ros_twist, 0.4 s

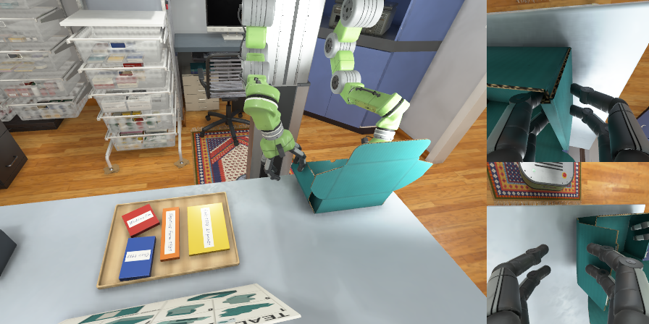R 526 -175 995, 0 41 -91, -1 91 41, 55, tips 18 -36 147, 18 36 146, -18 36 147, -18 -36 146. L 533 143 911, 40 -18 -90, 6 98 -16, 3, tips 18 8 140, 18 -11 142, -18 -10 142, -18 9 141. Base. Camera 1049 -426 1500, -74 16 -65, 17 98 5

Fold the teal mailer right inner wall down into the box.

right_twist: {linear: {x: 0.002, y: 0.128, z: 0.009}, angular: {x: 0.03, y: 0.00, z: 0.00}}
right_gripper: {position: 0.057}
right_thumb: {thumb_x: 0.000, thumb_y: 0.000, thumb_z: 0.000}
right_index: {index_x: 0.000, index_y: 0.000, index_z: 0.000}
right_middle: {middle_x: 0.000, middle_y: 0.000, middle_z: 0.000}
right_ring: {ring_x: 0.000, ring_y: 0.000, ring_z: 0.000}
left_twist: {linear: {x: 0.000, y: 0.000, z: 0.000}, angular: {x: 0.00, y: 0.00, z: 0.00}}
left_gripper: {position: 0.000}
left_thumb: {thumb_x: 0.000, thumb_y: 0.000, thumb_z: 0.000}
left_index: {index_x: 0.000, index_y: 0.000, index_z: 0.000}
left_middle: {middle_x: 0.000, middle_y: 0.000, middle_z: 0.000}
left_ring: {ring_x: 0.000, ring_y: 0.000, ring_z: 0.000}
cmd_vel: {linear: {x: 0.000, y: 0.000}, angular: {z: 0.000}}
